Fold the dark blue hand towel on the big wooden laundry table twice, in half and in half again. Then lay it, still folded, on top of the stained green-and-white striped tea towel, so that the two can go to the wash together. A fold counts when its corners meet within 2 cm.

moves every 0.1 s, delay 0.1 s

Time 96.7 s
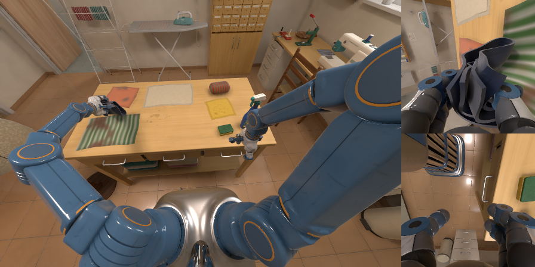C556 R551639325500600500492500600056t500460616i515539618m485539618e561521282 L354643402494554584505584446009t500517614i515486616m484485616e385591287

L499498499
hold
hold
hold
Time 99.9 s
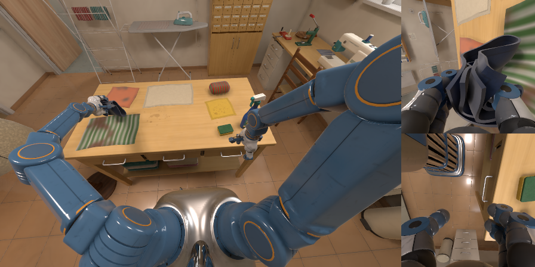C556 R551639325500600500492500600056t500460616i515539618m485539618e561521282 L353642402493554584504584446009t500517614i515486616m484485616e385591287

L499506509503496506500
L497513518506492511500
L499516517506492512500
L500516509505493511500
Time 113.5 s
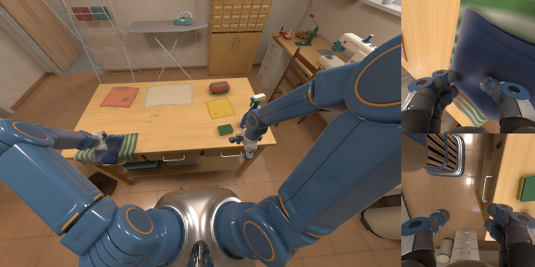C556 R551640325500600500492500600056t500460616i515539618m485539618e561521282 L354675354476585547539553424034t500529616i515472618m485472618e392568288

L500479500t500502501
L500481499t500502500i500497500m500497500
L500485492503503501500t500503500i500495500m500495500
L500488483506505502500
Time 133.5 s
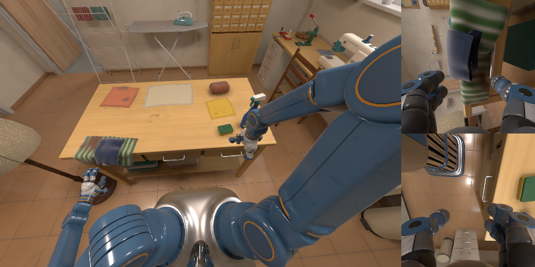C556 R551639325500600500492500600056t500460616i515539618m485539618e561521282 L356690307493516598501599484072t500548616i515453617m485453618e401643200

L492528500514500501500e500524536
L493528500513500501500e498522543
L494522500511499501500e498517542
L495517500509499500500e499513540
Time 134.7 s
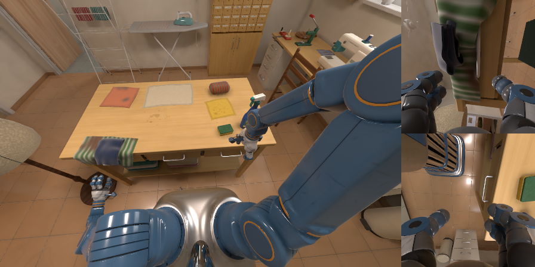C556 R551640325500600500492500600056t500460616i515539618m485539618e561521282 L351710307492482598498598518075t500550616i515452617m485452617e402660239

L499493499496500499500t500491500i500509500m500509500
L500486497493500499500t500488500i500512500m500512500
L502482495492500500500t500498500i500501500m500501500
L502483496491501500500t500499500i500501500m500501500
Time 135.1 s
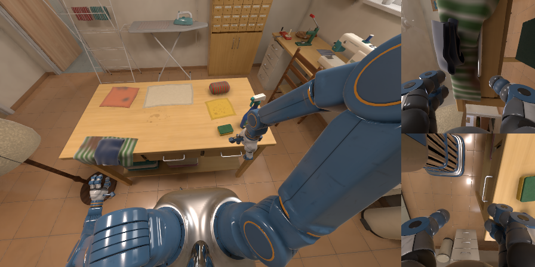C556 R551640325500600500492500600056t500460616i515539618m485539618e561521282 L350707306492487599499599513063t500543616i515458617m485458618e400657227

L502477497489501499500t500496500i500505500m500505500
L502470497485500499500t500496500i500504500m500504500
L504466497483500499500t500499500i500501500m500501500
L505465498483500499500t500499500i500501500m500501500
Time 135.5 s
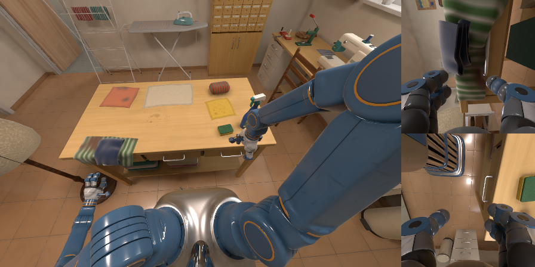C556 R551640325500600500492500600056t500460616i515539618m485539618e561521282 L351697305492505600500600495056t500540616i515461618m485461618e396644208

L505465500483500498500t500495499i500504499m500504499
L504465502483499498500t500499500i500501500m500502500
L504463508484497498500t500495500i500505500m500505500
L506460514484495498500t500498500i500502500m500502500
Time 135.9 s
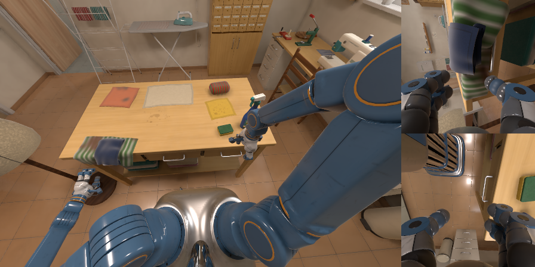C556 R551640325500600500492500600056t500460616i515539618m485539618e561521282 L353682305491531595503595469051t500537616i515463617m485463617e389620198

L507461521484494498500t500499500i500501500m500501500
L506465526484494497500t500499500i500501500m500501500
L504473529486493497500t500495499i500504499m500505499
L503483531488493498500t500499500i500501500m500501500
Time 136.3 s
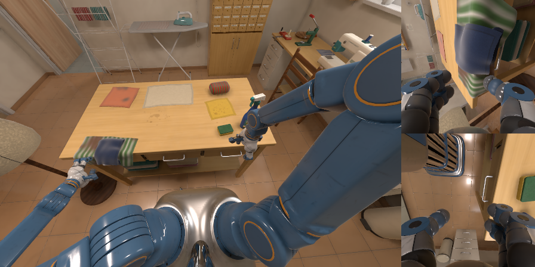C556 R551640325500600500492500600056t500460616i515539618m485539618e561521282 L356665313485554583510584447048t500535616i515465617m485465617e381595205

L502493535490494498500t500496499i500503499m500504499
L501499540492493498500t500501500i500501500m500500501
L500501544493493498500e491493553
L499502545493493498500i500500501e495493555
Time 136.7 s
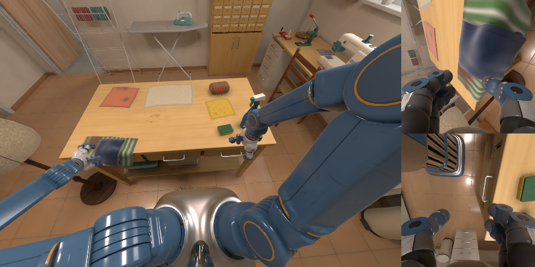C556 R551640325500600500492500600056t500460616i515539618m485539618e561521282 L357661329479567572519575436042t500532615i515467617m485468617e375582226

L499503543493493498500e499493555
L500503540493493498500m500500499e502496552
L500506534495494499500
L500510526497495499500
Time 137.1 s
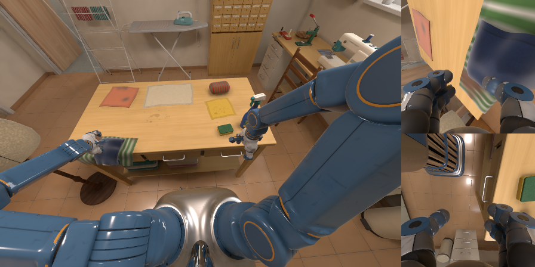C556 R551639325500600500492500600056t500460616i515539618m485539618e561521282 L356662348475574562529567431044t500534615i515467618m485467618e374580249

L499513518499495499500
L499515512500496500500
L499516507
L500514503500499500500
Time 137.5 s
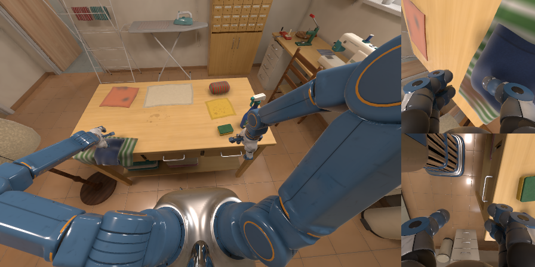C556 R551639325500600500492500600056t500460616i515539618m485539618e561521282 L356668357471576558535564432044t500534615i515467618m485468617e375586260

L500512500e499512500
L500509499e499510500
L500505500e500505500
Re500500500 Lt500501501e500503500
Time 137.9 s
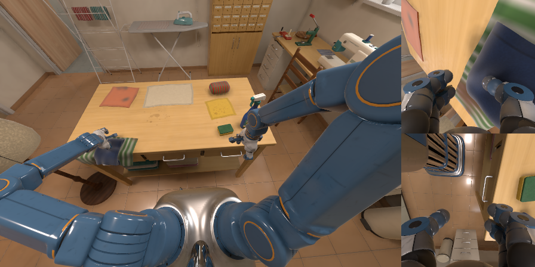C556 R551639325500600500492500600056t500460616i515539618m485539618e561521282 L356673358471576557535564432043t500534615i515467618m485468617e374591261

L500501502
L499500506
L499501509
L498500512501499501500
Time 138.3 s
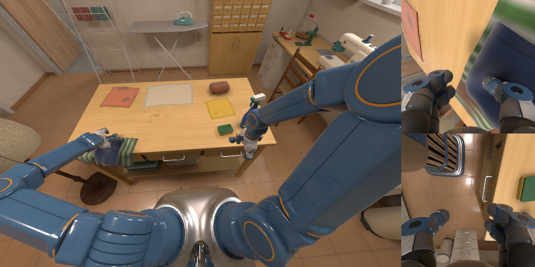C556 R551639325500600500492500600056t500460616i515539618m485539618e561521282 L356673359471577557535564432043t500534616i515467618m485468617e375591262

L498501515
L497501518
L497500520501499500500e505507516
Re500500500 L497500522e505510516
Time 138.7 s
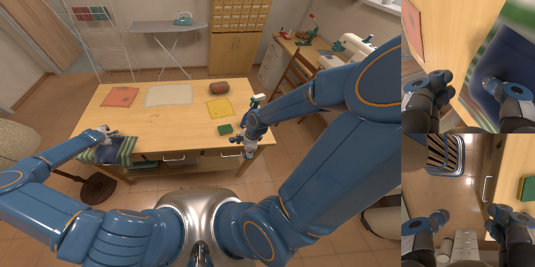C556 R551639325500600500492500600056t500460616i515539618m485539618e561521282 L355673365470576557535565432044t500534616i515467618m485468617e376592268

L496500524
L496500526501500501500
L497501518t500501500
hold
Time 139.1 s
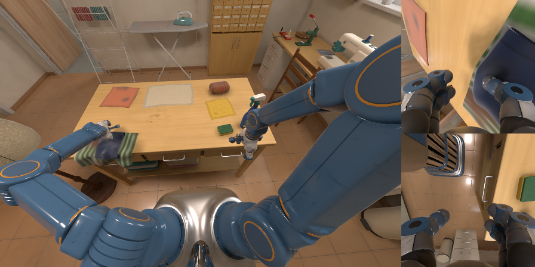C556 R551639325500600500492500600056t500460616i515539618m485539618e561521282 L353673375469576557536565433044t500534616i515467618m485468617e379596277

hold
hold
hold
hold
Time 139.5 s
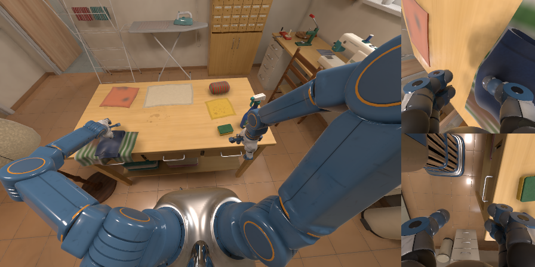C556 R551639325500600500492500600056t500460616i515539618m485539618e561521282 L353673377469575558535566433044t500534616i515467618m485468617e380596278

L500500500
hold
hold
hold
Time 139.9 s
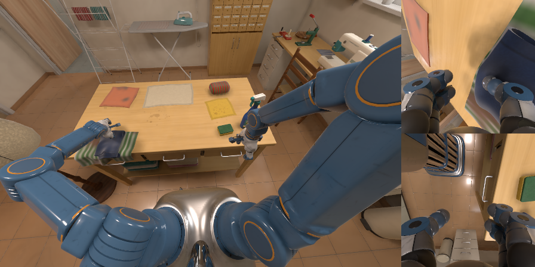C556 R551639325500600500492500600056t500460616i515539618m485539618e561521282 L353673377469575558535566433044t500534616i515467618m485468617e380596278

hold
hold
hold
hold
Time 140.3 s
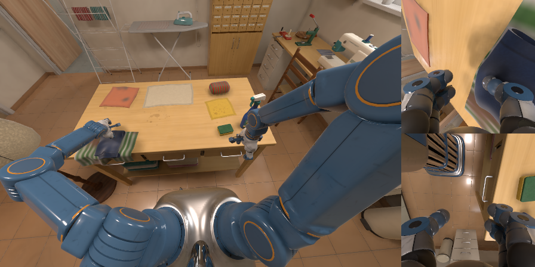C556 R551639325500600500492500600056t500460616i515539618m485539618e561521282 L353673377469575558535566433044t500534616i515467618m485468617e380596278

hold
hold
hold
hold
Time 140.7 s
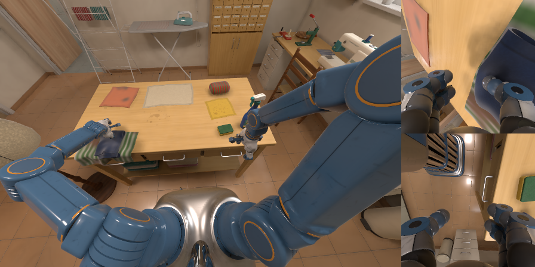C556 R551639325500600500492500600056t500460616i515539618m485539618e561521282 L353673377469575558535566433044t500534616i515467618m485468617e380596278

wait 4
L500499500t500500501
L500491500
L499483500
L500481500t500500499
L500483500t500500499
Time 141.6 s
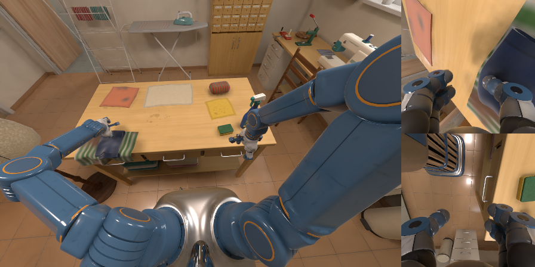C556 R551639325500600500492500600056t500460616i515539618m485539618e561521282 L353670377469575558535566433044t500534617i515467618m485468617e380593277

L500490500e503485503
L500496500e507480510
L501499500e509480513
Le511480514
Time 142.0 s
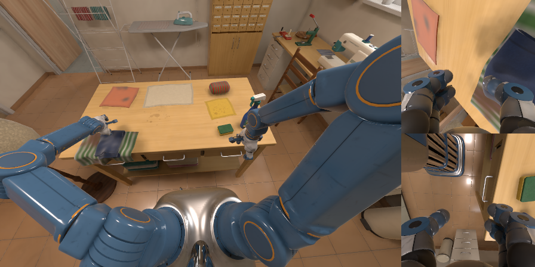C556 R551639325500600500492500600056t500460616i515539618m485539618e561521282 L353665377469575558535566434044t500534616i515467618m485468617e381586279

Le513480515
Le513483515
Le514484515
Le514486514
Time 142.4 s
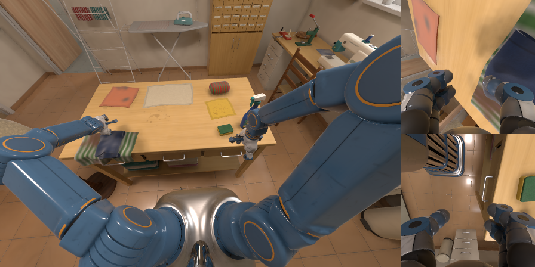C556 R551639325500600500492500600056t500460616i515539618m485539618e561521282 L353665377469575558535566434044t500534616i515467618m485468617e388576287

Le515488516
Le514491515
Le511493511
Le509495508
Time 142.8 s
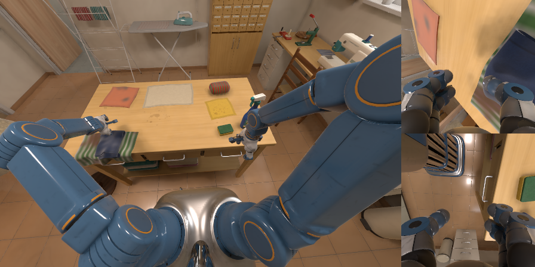C556 R551639325500600500492500600056t500460616i515539618m485539618e561521282 L353665377469575558535566434044t500534616i515467618m485468617e393573292

L500499499t500502500i500498499m500498500e508496508
L501495494498505499500t500507500i500492499m500492500
L502490486496510499500t500507500i500492500
L503487477495513499500t500506500e504479492
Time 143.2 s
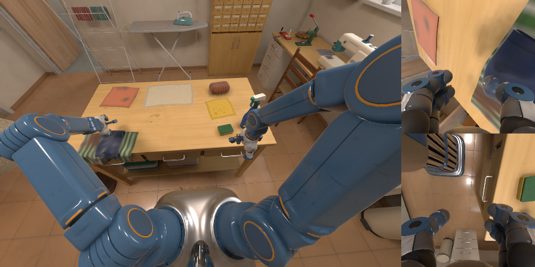C556 R551639325500600500492500600056t500460616i515539618m485539618e561521282 L353664376471576558534565432048t500536616i515466617m485466617e397570296

L504488469495513498500e498478484
L504488462495513498500e496477480
L506489458494514498500
L507491453494514498500
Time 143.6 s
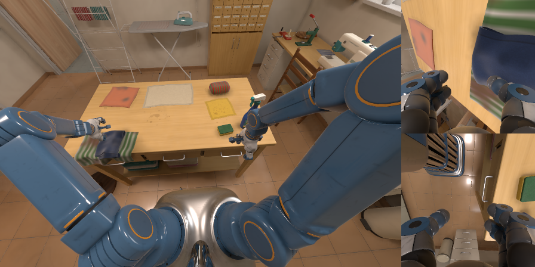C556 R551639325500600500492500600056t500460616i515539618m485539618e561521282 L355659364484581557521559422059t500542616i515460617m485460617e397560290

L508492451495513498500
L506495466497509499500
L502498487
hold
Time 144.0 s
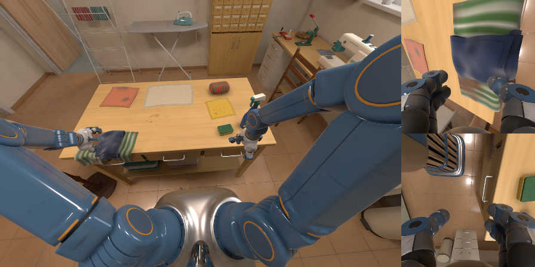C556 R551639325500600500492500600056t500460616i515539618m485539618e561521282 L358655345496585553507553415060t500542616i515460617m485460617e396551280

L500500501
hold
Lt500506501i500494501m500494501
Lt500521500i500479500m500479501
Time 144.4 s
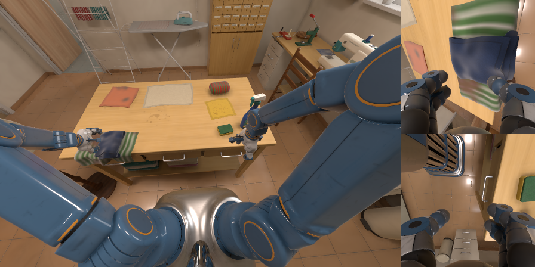C556 R551639325500600500492500600056t500460616i515539618m485539618e561521282 L358655345496585553507553415060t500542616i515460617m485460617e396551279

Lt500535494i500461493m500461494
Lt500542485i500459487m500459487
Li500467484m500467484
Lt500518488
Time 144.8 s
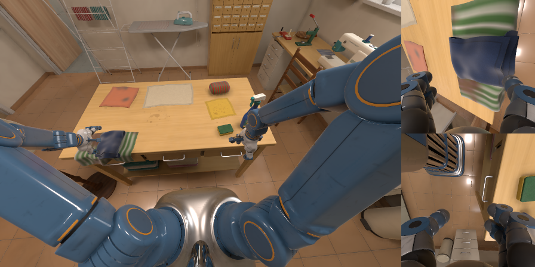C556 R551639325500600500492500600056t500460616i515539618m485539618e561521282 L358655345496585553507553415115t500572613i515428615m485428615e396551279

Lt500509492
hold
hold
L499500501500495497500t500501499
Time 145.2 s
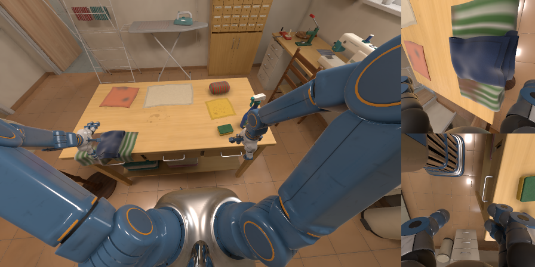C556 R551639325500600500492500600056t500460616i515539618m485539618e561521282 L358655345496585553507553415115t500591601i515412605m485410604e396551279

L499501503501489493500m500499499
L499501504502486492500
L500501504503485492500
L500501504503485491500
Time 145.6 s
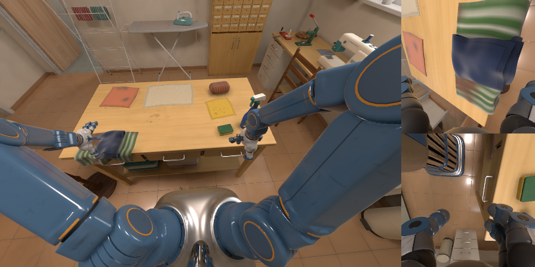C556 R551639325500600500492500600056t500460616i515539618m485539618e561521282 L357656346495585553522553418115t500592600i515412605m485410603e396552280

L499502504502485491500
L499502504502485492500
L500502504502485492500
L499502504502485492500
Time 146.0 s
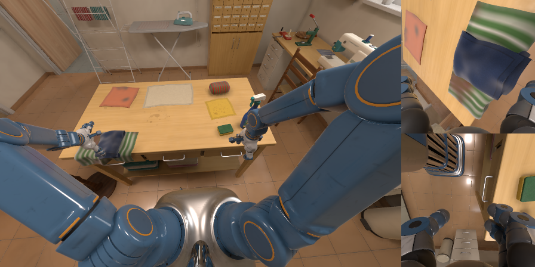C556 R551639325500600500492500600056t500460616i515539618m485539618e561521282 L357656348494583555548551428115t500592600i515412605m485410603e396553281

L499502505502485492500
L499502504502485492500
L499502504503485492500
L499503504503485491500
